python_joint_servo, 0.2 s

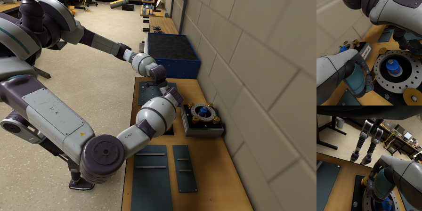R joints 87 36 -81 95 105 -94 -102, 574 -92 852, -1 -1 -100, -94 34 0, 0, tips 24 45 133, 27 73 135, 9 54 93. L joints 72 38 -63 106 47 -62 21, 701 31 852, 0 0 -100, -77 64 0, 0, tips 24 -43 133, 27 -71 135, 8 -55 92. Torso joints 482. Base. Camera 548 -707 1554, 9 74 -66, 100 -5 8
right.servo_j([1.527, 0.630, -1.410, 1.658, 1.841, -1.646, -1.774])
right.gripper.move(0.000)
right.move_thumb(0.024, 0.045, 0.133)
right.move_index(0.027, 0.073, 0.135)
right.move_middle(0.009, 0.054, 0.093)
left.servo_j([1.249, 0.661, -1.103, 1.849, 0.818, -1.084, 0.365])
left.gripper.move(0.000)
left.move_thumb(0.024, -0.043, 0.133)
left.move_index(0.027, -0.071, 0.135)
left.move_middle(0.008, -0.055, 0.092)
torso.move(0.482)
base.move(0.000, 0.000, 0.000)

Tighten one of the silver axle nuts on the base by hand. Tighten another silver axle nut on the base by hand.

right.servo_j([1.500, 0.687, -1.379, 1.695, 1.851, -1.514, -1.591])
right.move_thumb(0.025, 0.047, 0.132)
right.move_index(0.028, 0.069, 0.134)
right.move_middle(0.009, 0.054, 0.089)
left.servo_j([1.301, 0.667, -1.136, 1.783, 1.046, -1.013, 0.035])
left.move_thumb(0.024, -0.046, 0.131)
left.move_index(0.027, -0.067, 0.133)
left.move_middle(0.008, -0.055, 0.088)
